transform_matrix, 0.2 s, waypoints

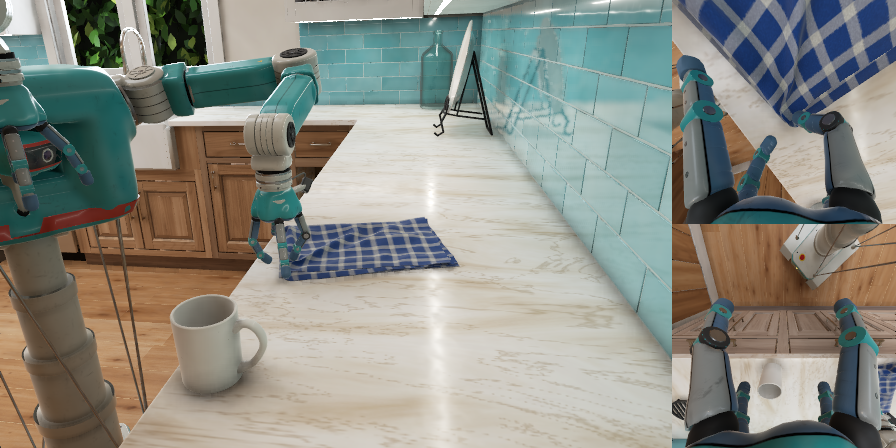R 418 1 233, 0 0 -100, 0 100 0, 126, tips 0 -73 123, 72 0 123, 0 72 123, -72 0 123. L 435 348 41, 0 0 -100, 40 92 0, 29, tips 0 22 123, 93 0 111, 0 -21 123, -96 0 109. Camera 1141 -23 401, -77 53 -36, 58 81 -3
right matrix: -1.000 0.000 -0.002 0.418 0.000 1.000 0.000 0.001 0.002 0.000 -1.000 0.233; gripper: 0.126; thumb: 0.000 -0.073 0.123; index: 0.072 0.000 0.123; middle: 0.000 0.072 0.123; ring: -0.072 0.000 0.123
left matrix: -0.915 0.402 0.001 0.435 0.402 0.915 0.002 0.348 0.000 0.002 -1.000 0.041; gripper: 0.029; thumb: 0.000 0.022 0.123; index: 0.093 0.000 0.111; middle: 0.000 -0.021 0.123; ring: -0.096 0.000 0.109

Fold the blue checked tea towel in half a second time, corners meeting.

right matrix: -1.000 0.000 -0.001 0.419 0.000 1.000 0.000 0.001 0.001 0.000 -1.000 0.233
left matrix: -0.938 0.346 0.000 0.445 0.346 0.938 0.002 0.369 0.001 0.002 -1.000 0.061; gripper: 0.030; thumb: 0.000 0.022 0.124; index: 0.096 0.000 0.108; middle: 0.000 -0.022 0.123
